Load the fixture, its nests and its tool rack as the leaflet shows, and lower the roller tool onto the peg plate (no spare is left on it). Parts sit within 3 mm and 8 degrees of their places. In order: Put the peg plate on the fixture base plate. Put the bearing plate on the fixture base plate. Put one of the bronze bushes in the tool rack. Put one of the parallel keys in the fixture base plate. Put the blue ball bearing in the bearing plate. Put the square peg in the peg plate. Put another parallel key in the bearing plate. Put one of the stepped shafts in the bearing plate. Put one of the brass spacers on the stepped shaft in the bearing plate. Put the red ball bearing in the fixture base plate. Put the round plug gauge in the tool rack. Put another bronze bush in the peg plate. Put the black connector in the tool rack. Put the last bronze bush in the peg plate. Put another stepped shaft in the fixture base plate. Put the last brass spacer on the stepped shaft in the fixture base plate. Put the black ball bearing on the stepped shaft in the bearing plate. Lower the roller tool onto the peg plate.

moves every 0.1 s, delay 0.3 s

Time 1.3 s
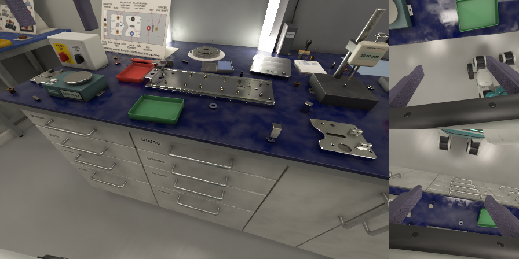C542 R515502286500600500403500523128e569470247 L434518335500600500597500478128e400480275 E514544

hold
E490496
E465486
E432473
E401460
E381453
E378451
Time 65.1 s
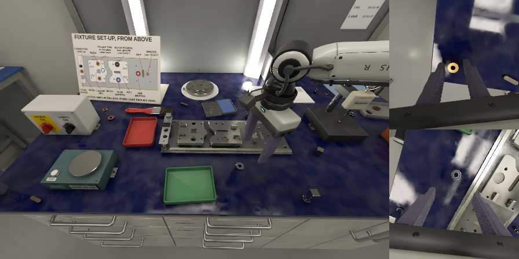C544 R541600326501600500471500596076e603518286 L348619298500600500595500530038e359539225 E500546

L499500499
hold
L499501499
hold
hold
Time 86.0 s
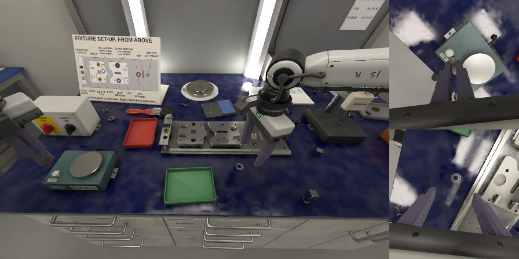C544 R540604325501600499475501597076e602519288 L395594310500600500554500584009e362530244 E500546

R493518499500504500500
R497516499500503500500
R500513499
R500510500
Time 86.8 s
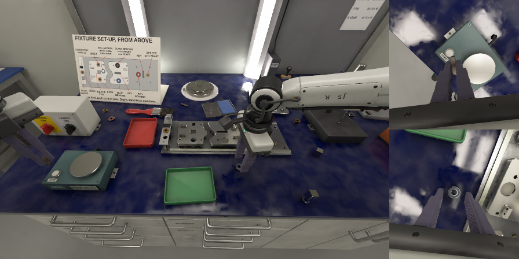C544 R535617324500600499488501599044e598525292 L395594310500600500554500584009e362530243 E500546

hold
hold
hold
hold
hold
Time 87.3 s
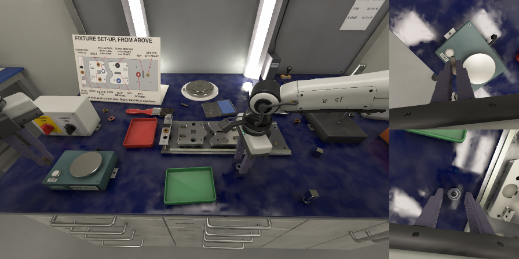C544 R535619324500600499488501599044e597526292 L395594310500600500554500584009e362530243 E500546

R500500499
R500501499
R500503499
R500504499
R500504500
R500505501
R500505500
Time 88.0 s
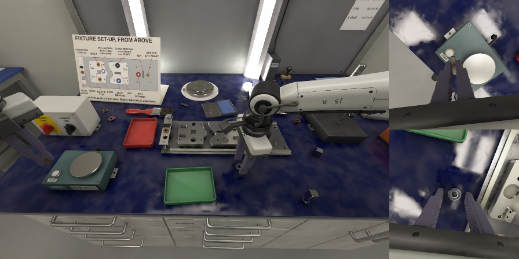C544 R535619324500600499488501599044e598526292 L395594310500600500554500584009e362530243 E500546

R500504499
R500503500
R499503500
hold
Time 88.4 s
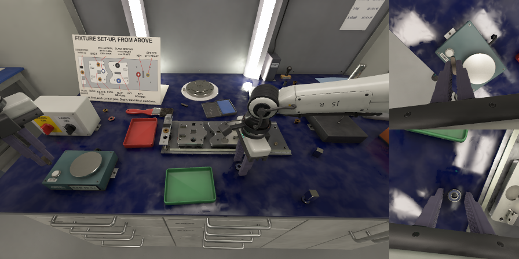C544 R535621324500600499488501599044e597527292 L395594310500600500554500584009e362530243 E500546

R500500500
hold
hold
R500500500500500500495
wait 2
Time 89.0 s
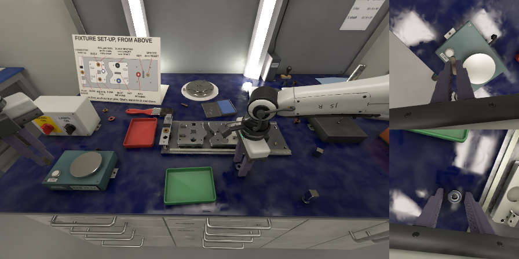C544 R535622324500600499488501599044e597528293 L395594310500600500554500584009e362530243 E500546

hold
R500500500500500500495
hold
R500500500500500500495
hold
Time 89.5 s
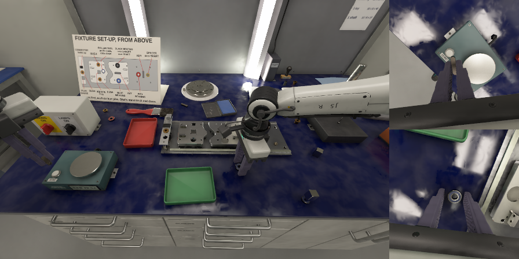C544 R535622324500600499488501599034e597528293 L395594310500600500554500584009e362530243 E500546

R500500500500500500495
hold
hold
hold
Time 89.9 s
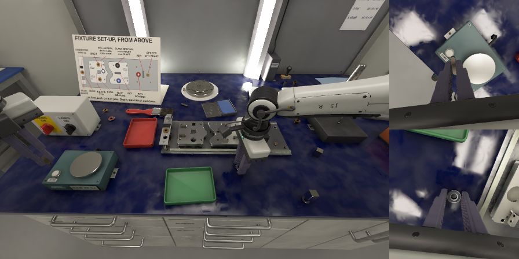C544 R535622324500600499488501599027e597528293 L395594310500600500554500584009e362530243 E500546

R500497500500500500495
R500494500
R500491500
R501488499
R501483499e502489496
R500479501e501487496
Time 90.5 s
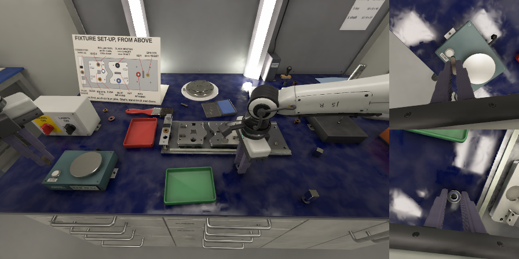C544 R535621324500600499488501599027e597527292 L395594310500600500554500584009e362530243 E500546

R497476506500501500500
R494476512
R492483517500502500500
R491492522500504500500
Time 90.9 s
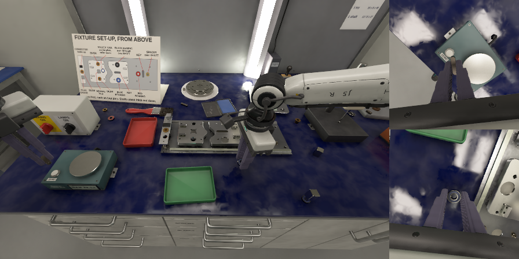C544 R535613324500600499488501599027e598522291 L395593310500600500554500584009e362530243 E500546

R489497526500504500500
R488499527500504500500
R488500526500504500500
R488500525501503500500
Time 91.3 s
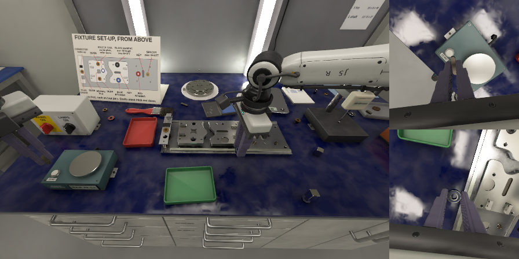C544 R532605331500600499492501600027e594520293 L395593310500600500554500584009e362530244 E500546

R490502522501503500500
R493505518
R496510511501501500500
R498513505
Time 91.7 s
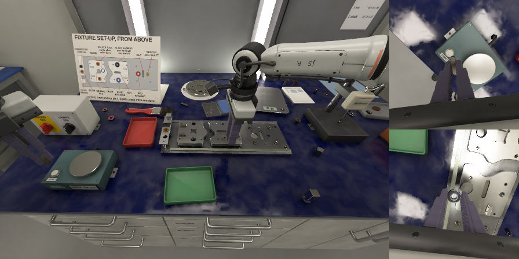C544 R526605342500600498498502600027e584522298 L395593310500600500554500584009e362530243 E500546

R500511501
R500508500
hold
hold
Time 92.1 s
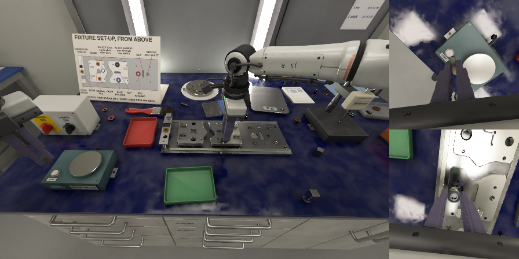C544 R524609348500600499500501600027e579525300 L395593310500600500554500584009e362530243 E500546

hold
R501500500
R501501500
R501501501
R501501501
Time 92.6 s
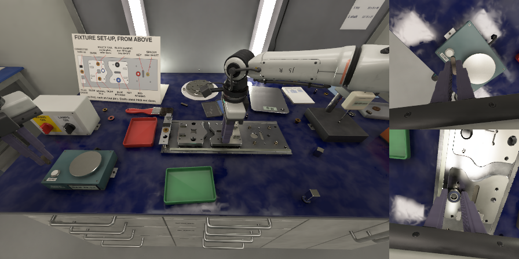C544 R524611348500600499500501600027e579526300 L395593310500600500554500584009e362530244 E500546

R500502501
R500503501
R500503501
R500502501
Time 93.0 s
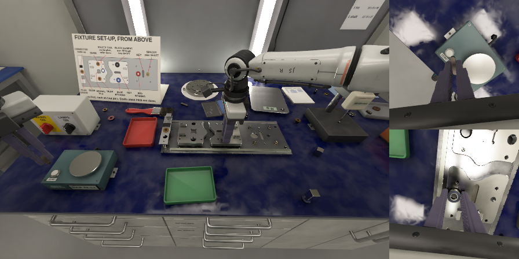C544 R524612348500600499500501600027e579526300 L395593310500600500554500584009e362530243 E500546

hold
R501501500
hold
hold
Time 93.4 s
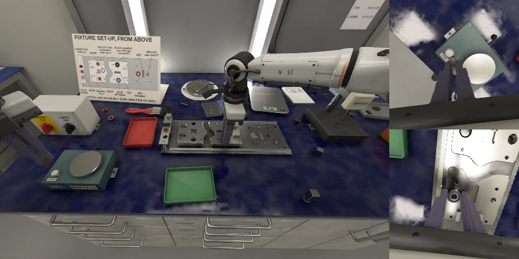C544 R524613349500600499500501600027e579527300 L395593310500600500554500584009e362530243 E500546

hold
R499500500
hold
R498500500
hold
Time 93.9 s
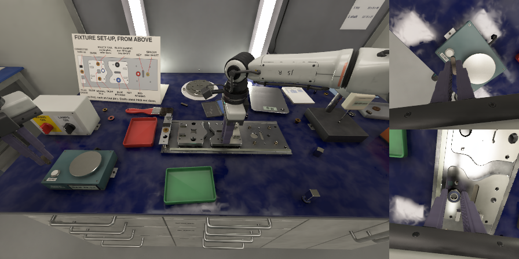C544 R524613349500600499500501600027e579527300 L395593310500600500554500584009e362530243 E500546

R499500499
hold
hold
hold
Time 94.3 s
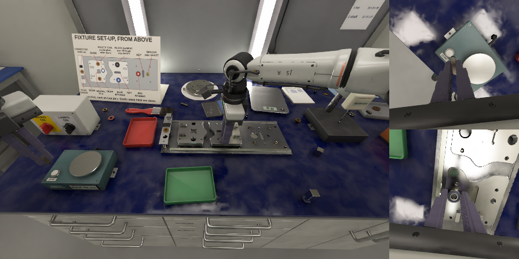C544 R524613349500600499500501600027e579527301 L395593310500600500554500584009e362530243 E500546

hold
hold
R501500500
hold
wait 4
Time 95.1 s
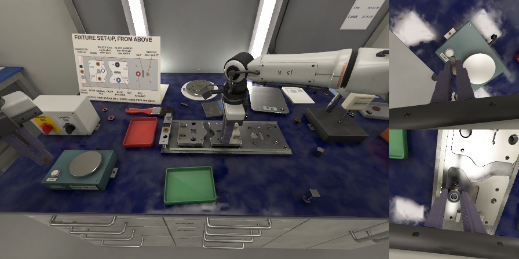C544 R524613348500600499500501600027e579527300 L395593310500600500554500584009e362530244 E500546

R499501499
R499502499
R500503499
hold
R500504499
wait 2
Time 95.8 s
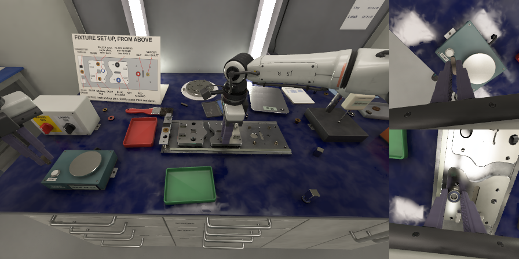C544 R524613348500600500500500600027e579527301 L395593310500600500554500584009e362530244 E500546

hold
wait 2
R499503499
hold
R500502499
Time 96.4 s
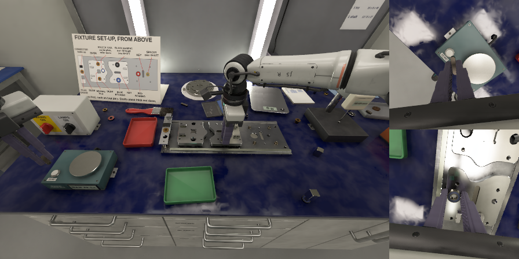C544 R524614348500600500500500600027e579528301 L395593310500600500554500584009e362530244 E500546

hold
R501503499
hold
R501502499
hold
R501503500
Re498498500
Le500496499
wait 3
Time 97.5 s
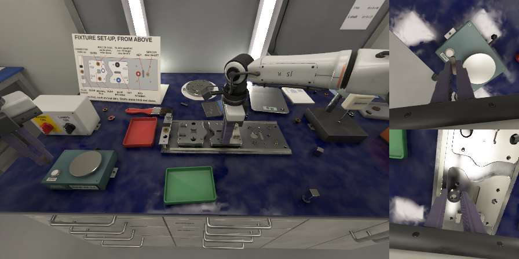C544 R524614348500600499500501600027e579527301 L395593310500600500554500584009e362530244 E500546

hold
R501502500500501500515
R501502500500501500509
hold
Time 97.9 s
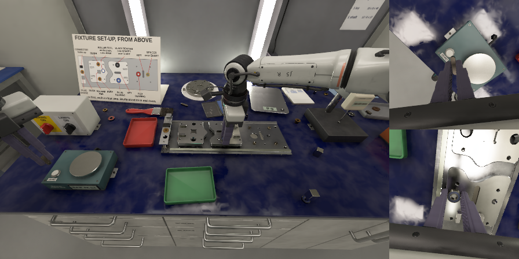C544 R524614348500600499500501600027e579527301 L395593310500600500554500584009e362529243 E500546

hold
hold
hold
hold
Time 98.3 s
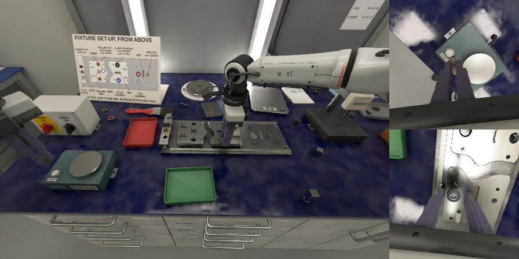C544 R524614348500600500500500600037e579527301 L395593310500600500554500584009e362529243 E500546

hold
R500497500
R500492500500500500505
R500484501
R502479501500499500500
R507476499500498500500
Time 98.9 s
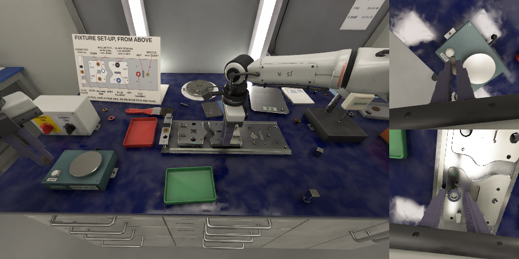C544 R524614348500600499500501600036e579527300 L395593310500600500554500584009e362529243 E500546

R513476497500496500505
R526484496500492500505
R537494495499488500497
R542499494499487500500
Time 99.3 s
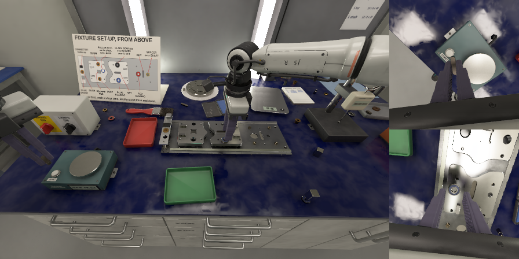C544 R526605348500600500499500600036e581523299 L395593310500600500554500584009e362529243 E500546

R542498494500487500500
R541498493500487499500
R541499493500487499500
R542500494500487500500
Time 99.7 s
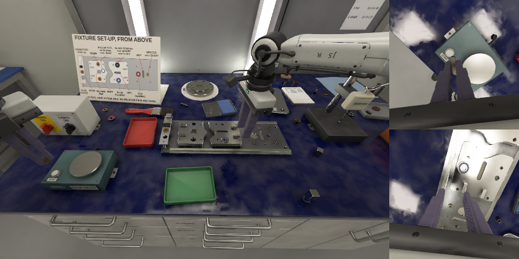C544 R540601346500600499483501599038e593521294 L395593310500600500554500584009e362529243 E500546

R543499493499487500500
R544499494499487499500e522501480
R544499495500487499500e520501480
R543500495500487500500e519503480
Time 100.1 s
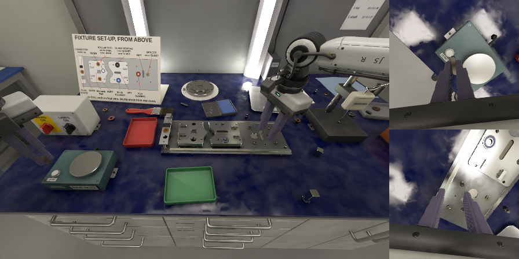C544 R559601344500600500463500593038e606522285 L395593310500600500554500584009e362529243 E500546

R543500494500487500500
R542500494500487499500
R541501494500487499500
R542501494500486500500
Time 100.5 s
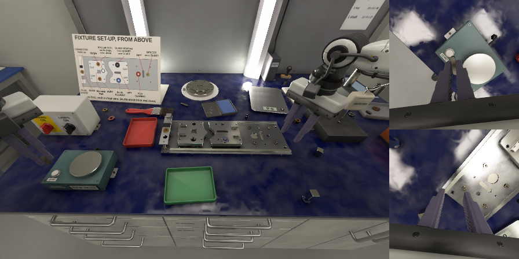C544 R578600341500600500445500584038e616524276 L395594310500600500554500584009e362529243 E500546

R541503493499487500500
R533511494499490499500
R522519496500493499500
R511521498
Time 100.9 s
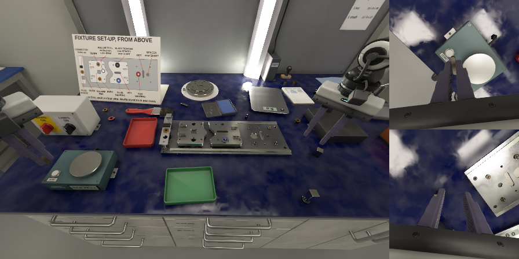C544 R597600339500600500429500571038e623527268 L395594310500600500554500584009e362529243 E500546

R503520501
R500516501
R500510500
R500505500
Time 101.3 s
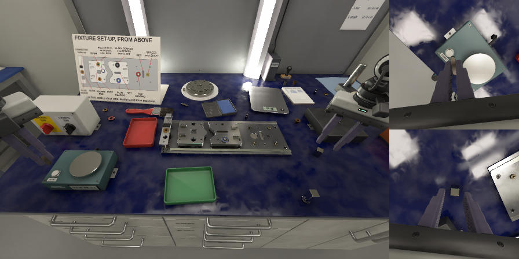C544 R607607337500600500422500562038e625530264 L395594310500600500554500584009e362529243 E500546

hold
hold
hold
R500501500500499500500
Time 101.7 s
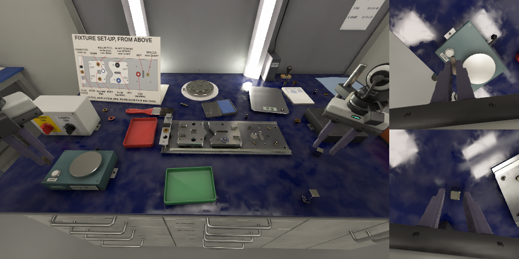C544 R607612337501600500422501562038e625531265 L395594310500600500554500584009e362529243 E500546

R500502500
R500505501
R500507501500499500500
R500509500e499499501
R501509500500499500500
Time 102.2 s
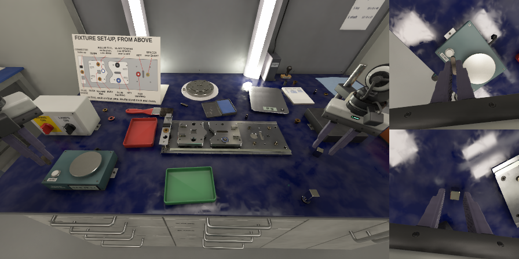C544 R607613337501600500421501562038e625532265 L395594310500600500554500584009e362529243 E500546

R500507501
R500506501500499500500
R499505501
R499504500
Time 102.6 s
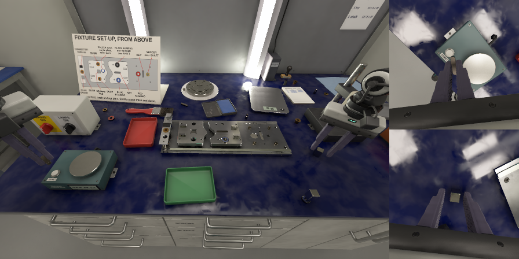C544 R607616338501600500421501561038e624531266 L395593310500600500554500584009e362529243 E500546

hold
hold
hold
R500500500500500500495
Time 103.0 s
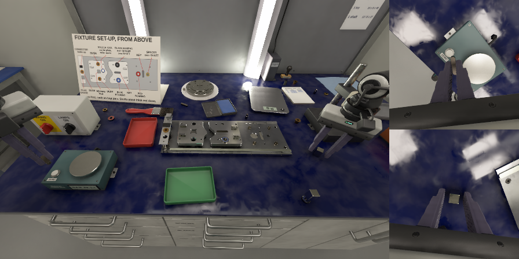C544 R607618338501600500420501560038e624532267 L395593310500600500554500584009e362529243 E500546

hold
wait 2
R500500500500500500495
hold
R500500500500500500495
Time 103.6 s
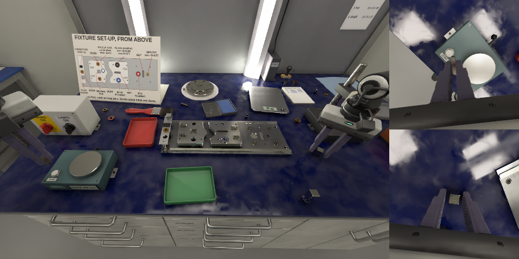C544 R607618338501600500420501560033e624532267 L395593310500600500554500584009e362529243 E500546

hold
R500500500500500500495
hold
R500500500500500500495
